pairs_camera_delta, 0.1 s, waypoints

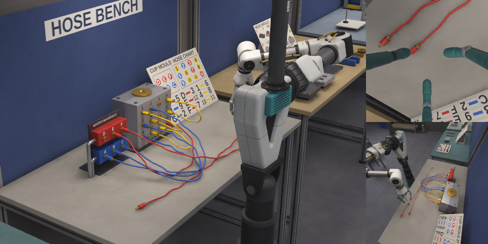R 248 -53 2617, -5 80 60, -97 -17 15, 60, tips 0 -36 200, 31 18 199, -32 18 200. Base. Camera 1159, 0 -92 -40

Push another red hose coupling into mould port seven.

position x=+90 y=+44 z=+74 rotation rx=+2.0 ry=+13.1 rz=+6.3 grip=+1 thumb thumb_x=+0 thumb_y=+0 thumb_z=+0 index index_x=+0 index_y=+0 index_z=+0 middle middle_x=+0 middle_y=+0 middle_z=+0 | base forward=+0 left=+0 turn_left=+0.0
